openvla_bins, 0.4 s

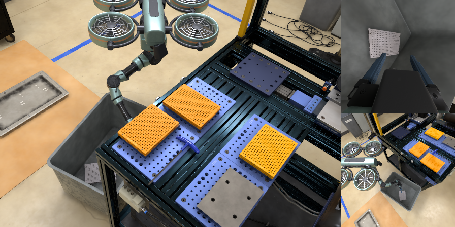R -376 246 2024, -65 65 39, -70 -33 -63, 70. Camera 1966, 7 -63 -77

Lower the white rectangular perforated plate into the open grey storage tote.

112 84 70 127 128 128 243
